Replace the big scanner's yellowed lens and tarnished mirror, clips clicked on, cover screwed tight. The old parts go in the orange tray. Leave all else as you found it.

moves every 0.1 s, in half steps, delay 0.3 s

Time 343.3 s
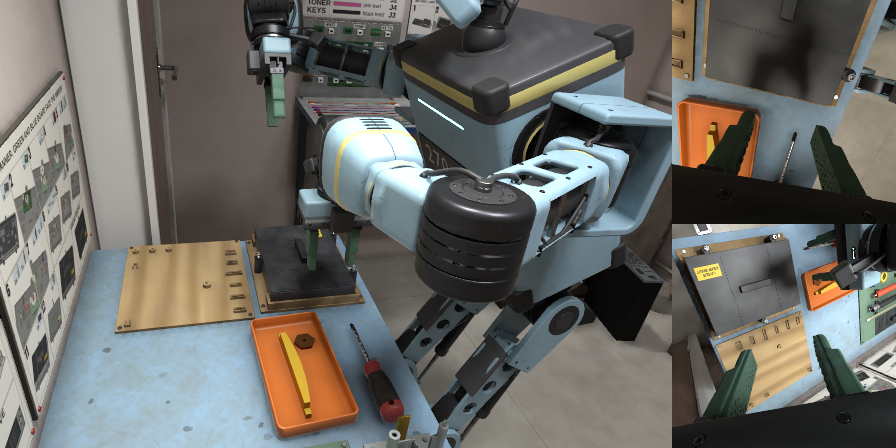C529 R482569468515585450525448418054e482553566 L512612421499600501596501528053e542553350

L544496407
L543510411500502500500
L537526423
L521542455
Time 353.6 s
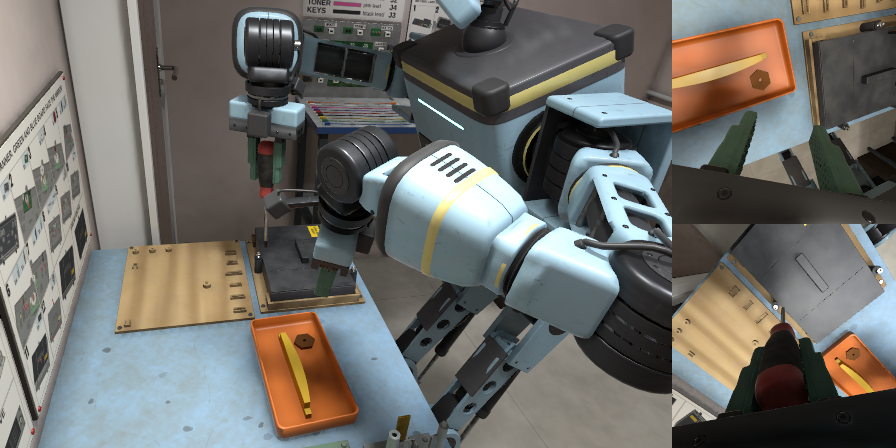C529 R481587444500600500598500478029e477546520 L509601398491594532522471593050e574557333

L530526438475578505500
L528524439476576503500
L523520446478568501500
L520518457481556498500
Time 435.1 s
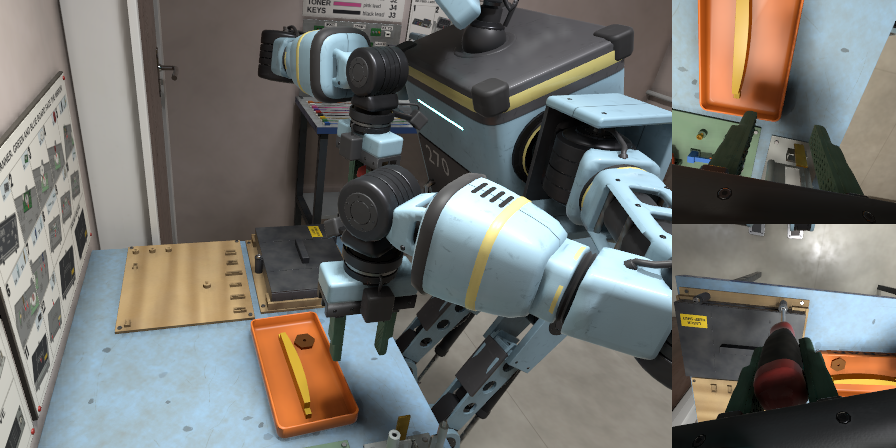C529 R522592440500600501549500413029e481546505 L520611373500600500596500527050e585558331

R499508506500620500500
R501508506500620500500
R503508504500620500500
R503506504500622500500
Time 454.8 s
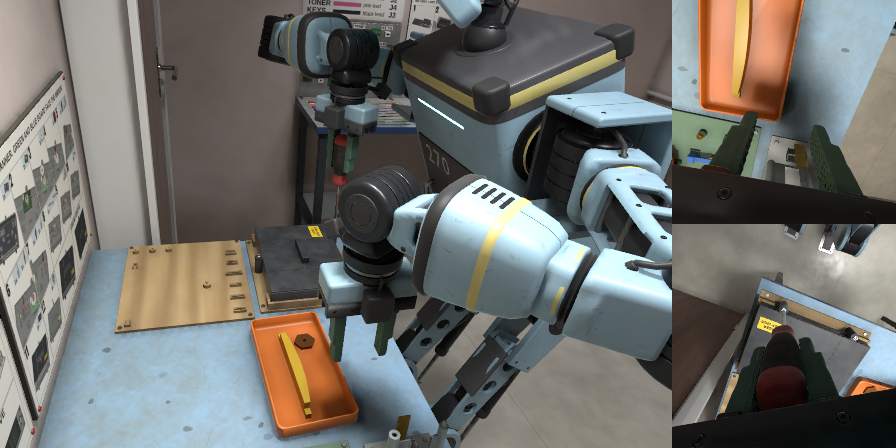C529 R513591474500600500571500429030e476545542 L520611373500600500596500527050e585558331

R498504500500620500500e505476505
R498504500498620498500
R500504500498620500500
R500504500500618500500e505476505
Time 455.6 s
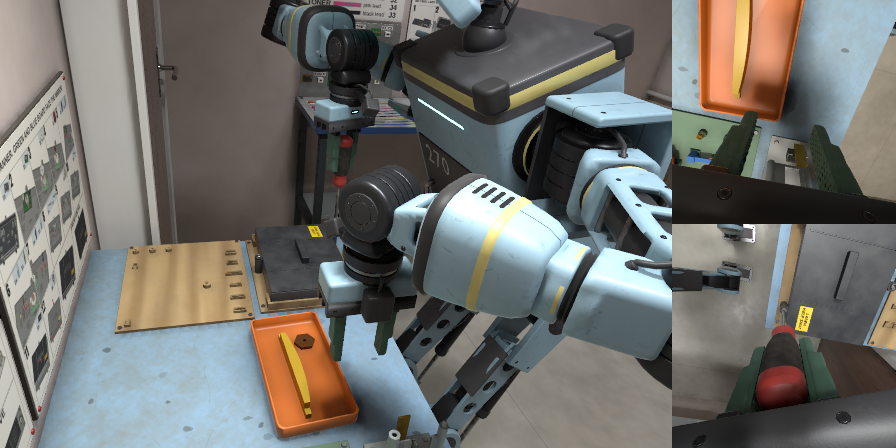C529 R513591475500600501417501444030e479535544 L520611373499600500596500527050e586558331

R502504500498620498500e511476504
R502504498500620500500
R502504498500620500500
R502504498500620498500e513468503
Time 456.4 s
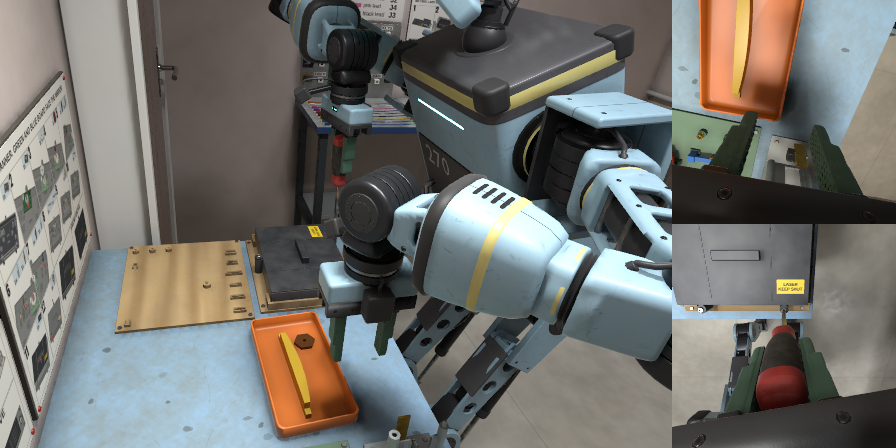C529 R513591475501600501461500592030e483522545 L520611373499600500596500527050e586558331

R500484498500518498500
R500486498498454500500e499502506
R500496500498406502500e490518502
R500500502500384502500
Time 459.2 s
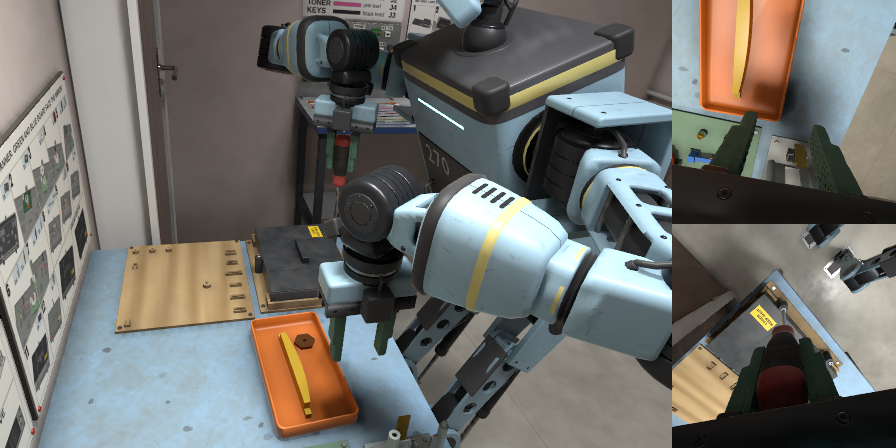C529 R513591474500600499599500484029e476550541 L520611373499600500596500527050e586558331

R500504500500550500500e506460507
R500504500500600500500
R498504500500622500500e506464507
R498504500500622498500
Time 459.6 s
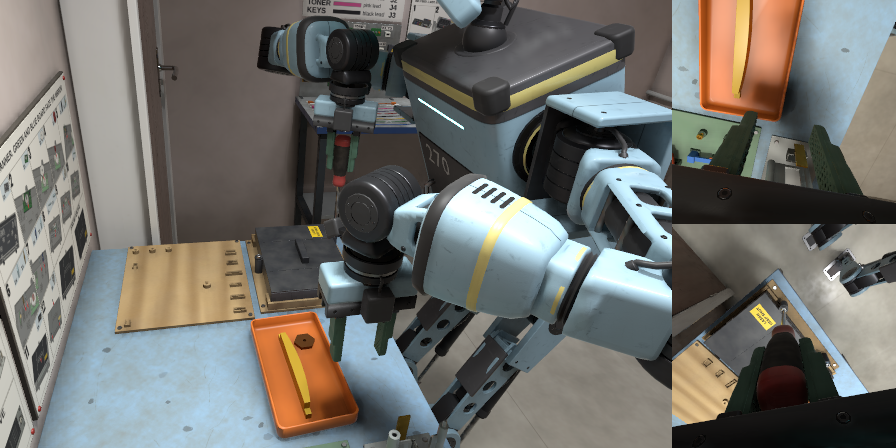C529 R513591474500600499599500486029e476550541 L520611373499600500596500527050e586558331

R498504500500624498500e505476505 L498500500
R500504500500622500500
R500504500500622500500e504476507
R500504500500620500500
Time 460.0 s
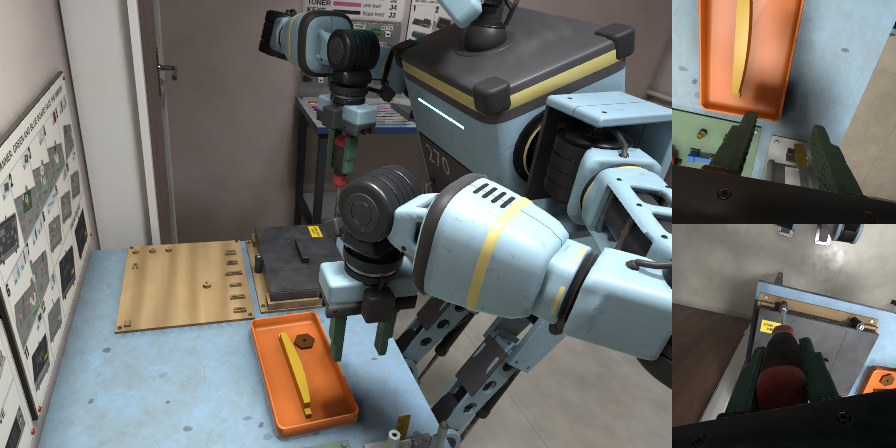C529 R513591474499600500559500419029e477542542 L520611373499600500596500527050e586558331

R500504500498618498500
R500504500498614500500
R500504500498616500500
R500504500498620500500
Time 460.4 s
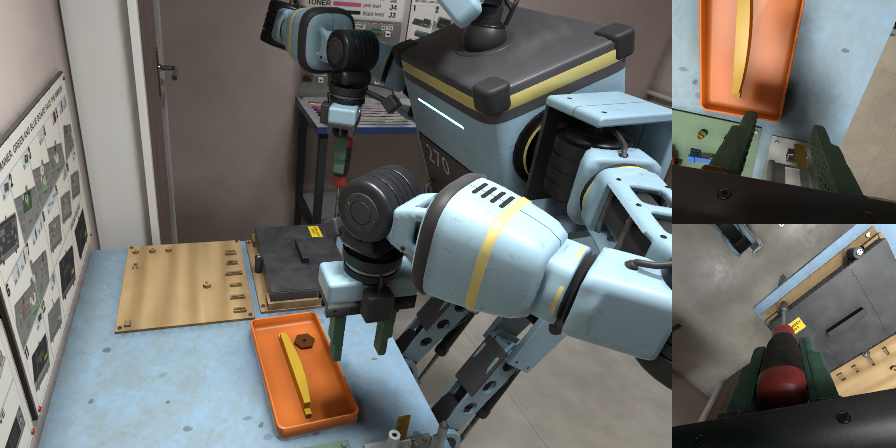C529 R513591474499600501475501403029e478537543 L520611373499600500596500527050e585558331

R500504500498622498500
R500504498498622498500e508478507
R500504498500624500500
R502504498500622500500
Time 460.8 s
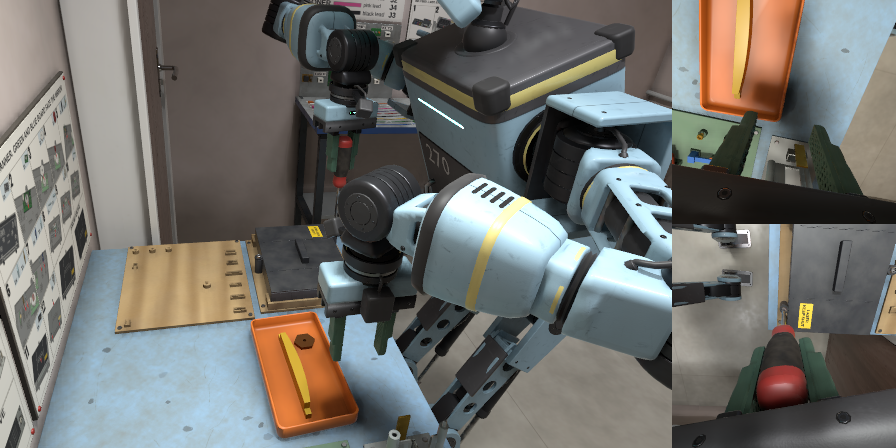C529 R513591475500600501410500456029e479533544 L520611373499600500596500527050e585558331

R502504498498622500500e511470504
R500504498498622500500
R500504498498624498500
R500504498498624498500e515470503
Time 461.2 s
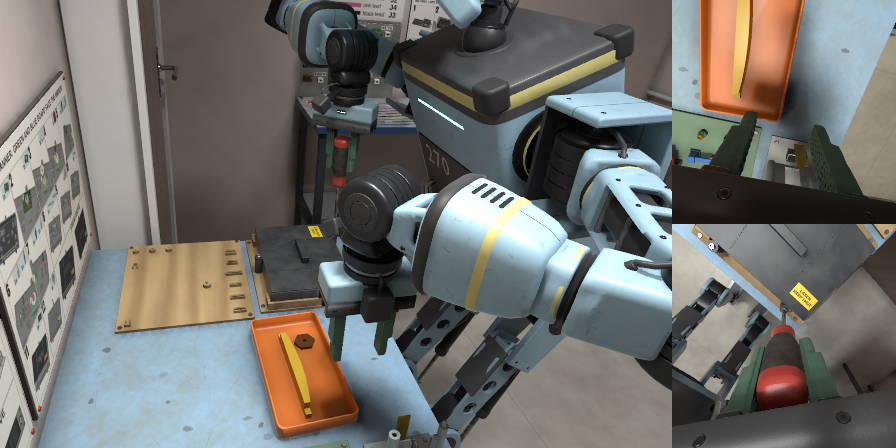C529 R513591475501600501409500542029e481529544 L520611373499600500596500527050e585558331

R502504498498624500500
R502502498500618500500
R500496498498582498500
R500486498498532498500
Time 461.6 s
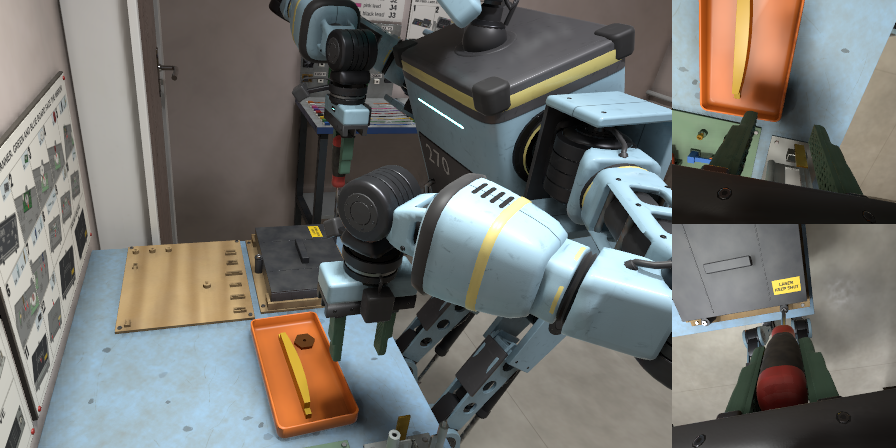C529 R513591475501600500477500597029e483522545 L520611373500600500596500527050e585558331

R500484498498468500500e501500504
R500492500500414502500e492516500
R500498502500386502500e485530499
R498500502500378500500
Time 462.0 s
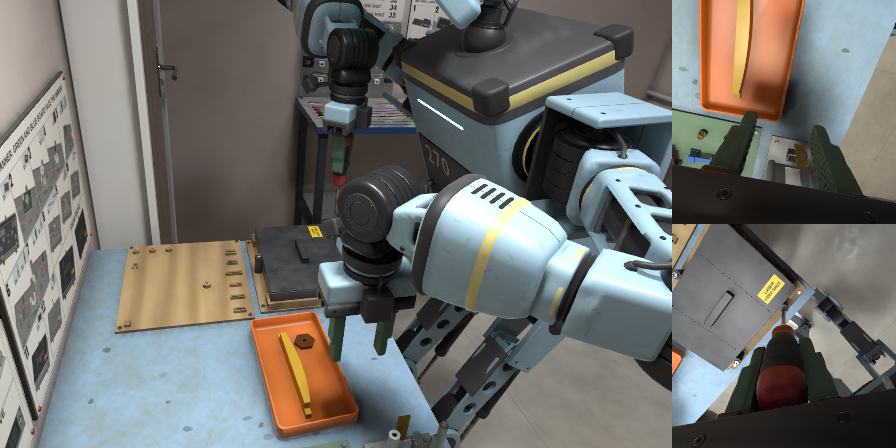C529 R513590474500600500534500594029e486517545 L520611373500600500596500527050e585558331

R498500500500380500500e485532499
R498502500500380502500
R500500500500378502500
R500500500500378502500e489530494
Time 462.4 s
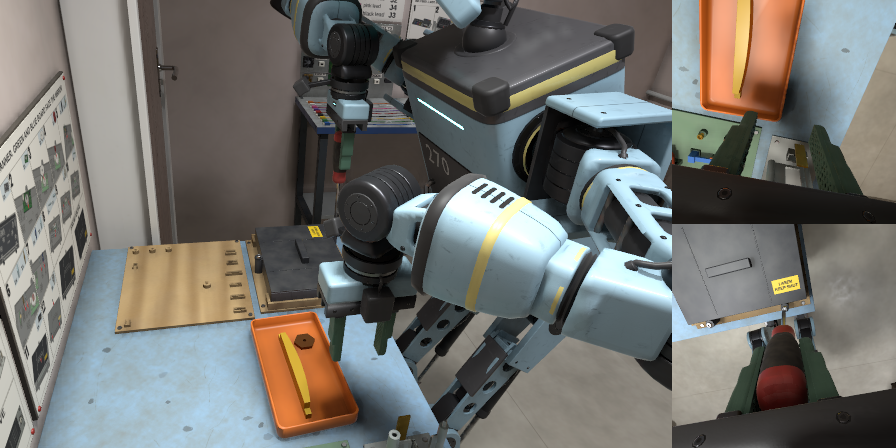C529 R513589474501600500461500592029e483523546 L520611373499600500596500527050e585558331

R498500500500380502500
R500500500500380500500e491524498
R500500500500378500500
R500500500500380502500e493522495
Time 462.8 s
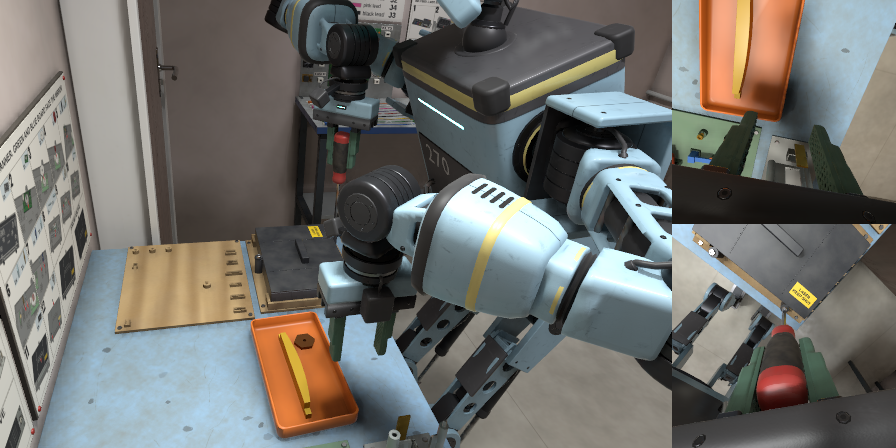C529 R513589474500600501404500527029e480529545 L520611373500600500596500527050e585558331

R500500500500386502500e497508496
R500500498500392500500
R500500498500390500500e495518497
R500502500500386500500
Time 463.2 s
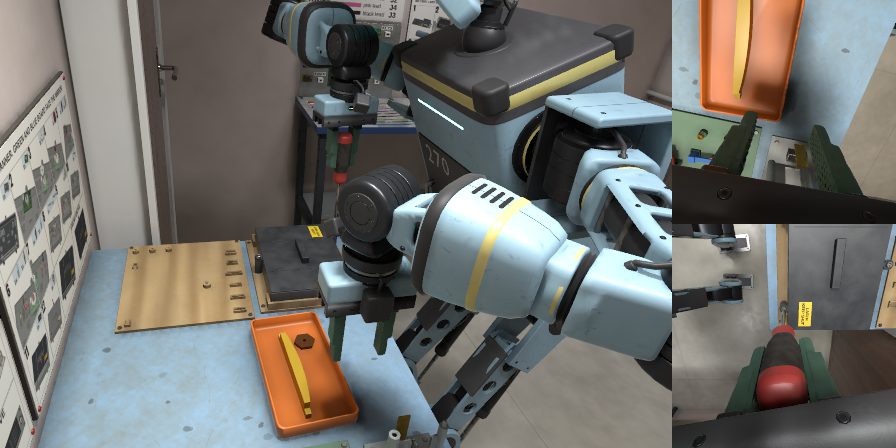C529 R513589474500600501419500442029e479535544 L520611373500600500596500527050e585558331

R500500500500380502500
R500500500500378502500e495522495
R500500500500380502500
R500500500500378500500
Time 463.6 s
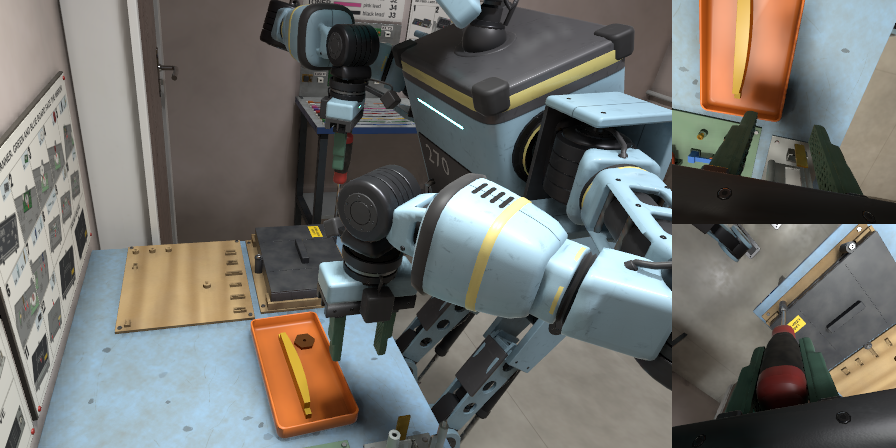C529 R513589474500600500488500401029e478538543 L520611373499600500596500527050e585558331

R500506500500380502500e495528495
R500514500500380502500
R502516500500408502500
R502508500500454500500
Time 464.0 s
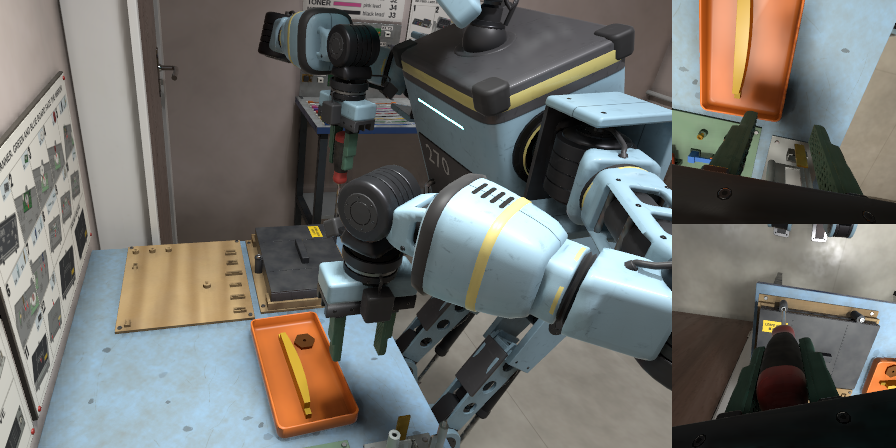C529 R513589474500600500570500429029e476544542 L520611373499600500596500527050e585558331

R500504500
hold
hold
R498506500500550500500e503488504
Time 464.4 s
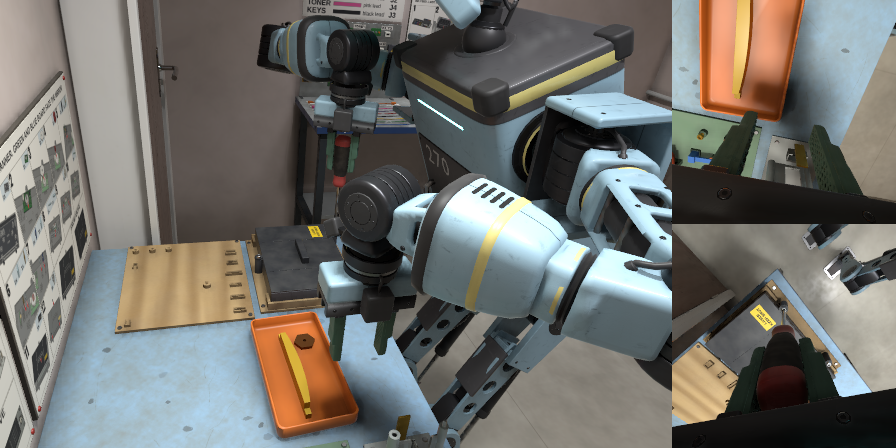C529 R513591474499600499599500485029e476549541 L520611373499600500596500527050e585558331

R498506500500600500500
R498506500500620500500
R498506500500622500500e503478504
R498506500500624498500
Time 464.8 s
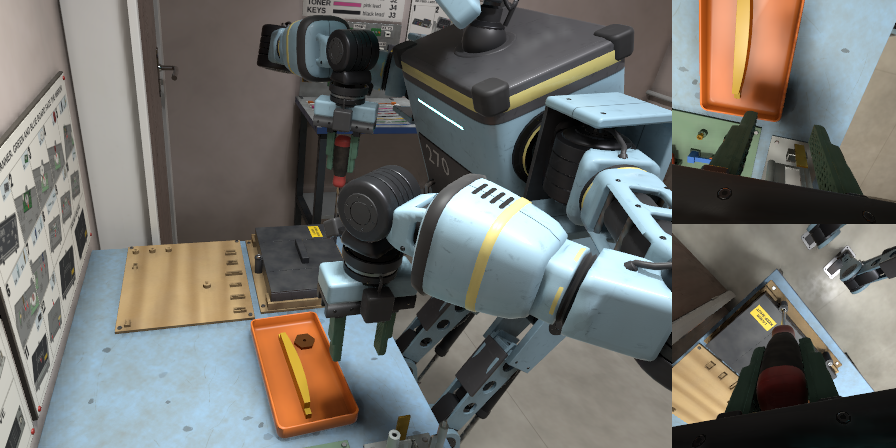C529 R513591474500600499596500473029e476548541 L520611373500600500596500527050e585558331

R498506500500624498500e504478507
R500506500500624500500
R500506500500622500500
R500506500500624500500e504478507
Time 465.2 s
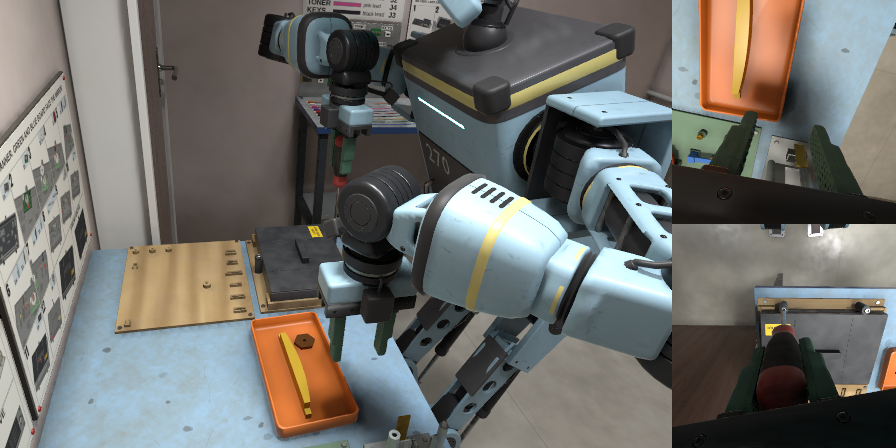C529 R513591474499600500540500409029e477544542 L520611373500600500596500527050e585558331

R500506500498624498500
R500506500498622500500e504476511
R500506500498622500500
R500506500500624500500
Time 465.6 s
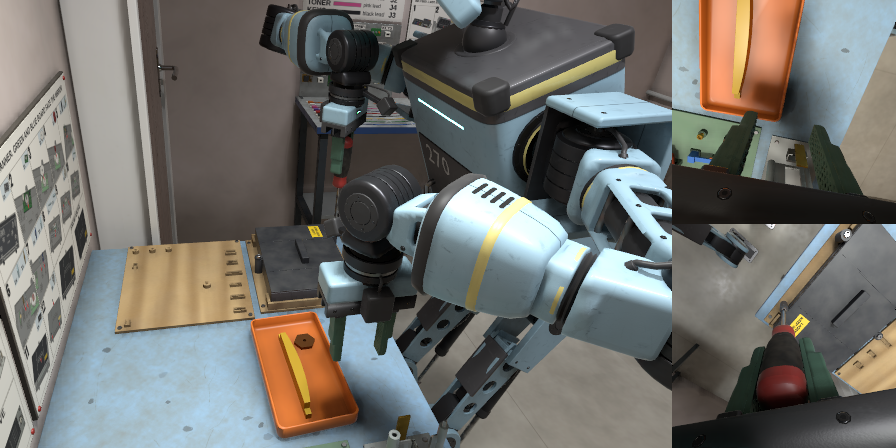C529 R513591474500600501453501411029e477539542 L520611373499600500596500527050e585558331

R500506498500626500500e507472505
R500506498498624500500
R500506500498622500500
R500506500498624498500e511474506
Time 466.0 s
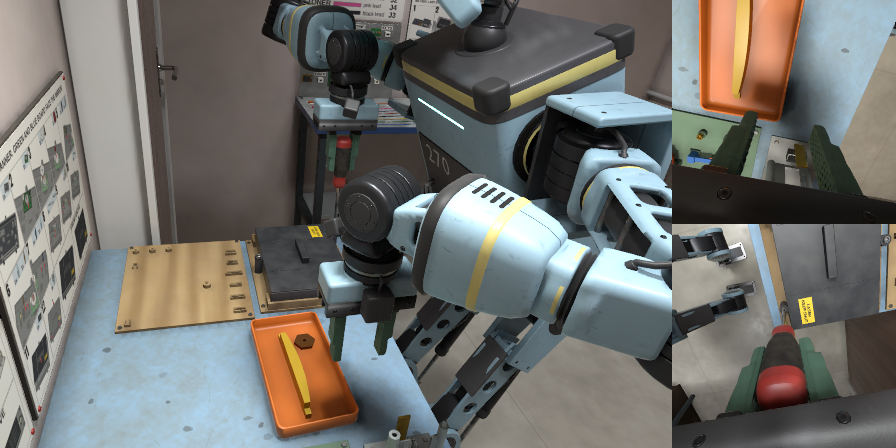C529 R513591475500600501402500481029e479534544 L520611373500600500596500527050e585558331

R502506498500624498500
R502506498500622498500
R502504498500624500500
R502504498498624498500e513468505
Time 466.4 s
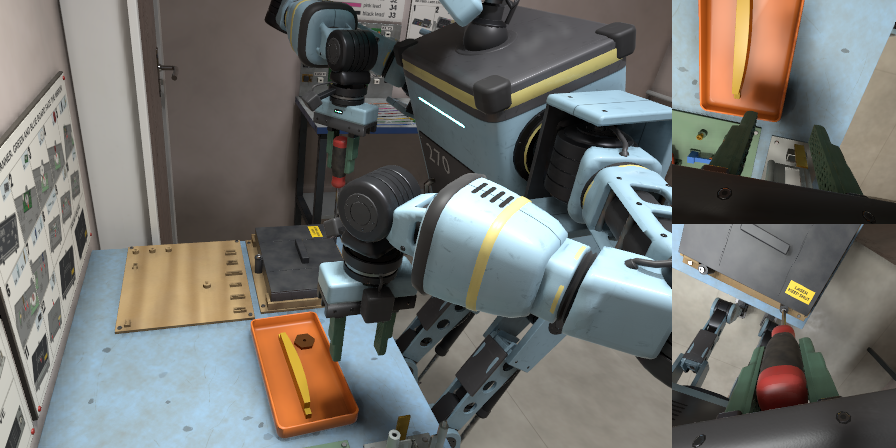C529 R513591475501600500424500565029e481528545 L520611373500600500596500527050e585558331

R502504498498614498500
R502494498498574498500
R502486498498522498500
R500484498498456500500
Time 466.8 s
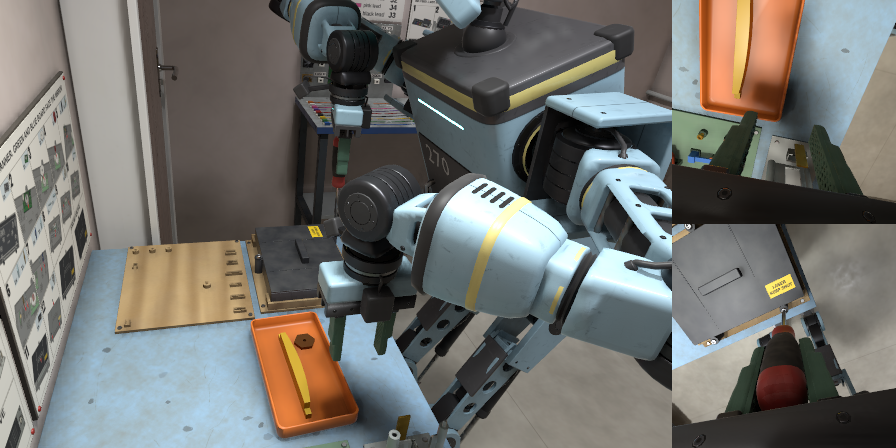C529 R513591474500600500503500600029e483522544 L520611373499600500596500527050e585558331

R498494502500406500500e490522502
R498500502500386500500
R498500500500382502500
R498500500500378502500e487530497
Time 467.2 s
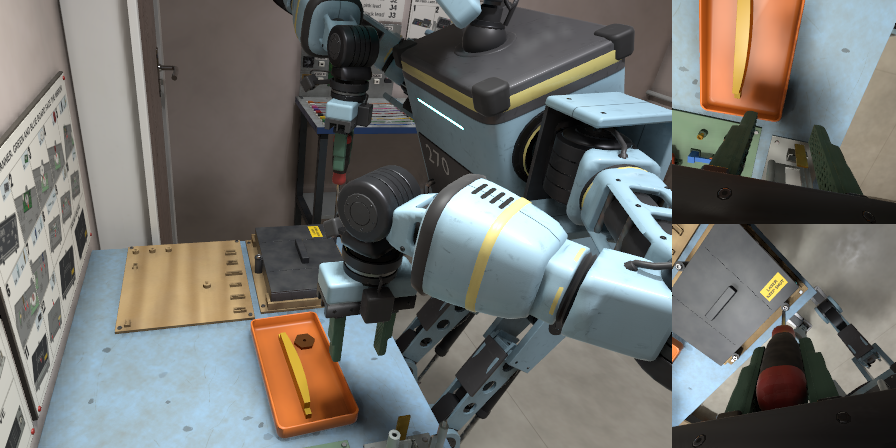C529 R513589474500600499519501598029e484520545 L520611373499600500596500527050e585558331

R500500500500380502500
R500500500500380502500
R500500500500380502500e491526494
R498500500500380500500
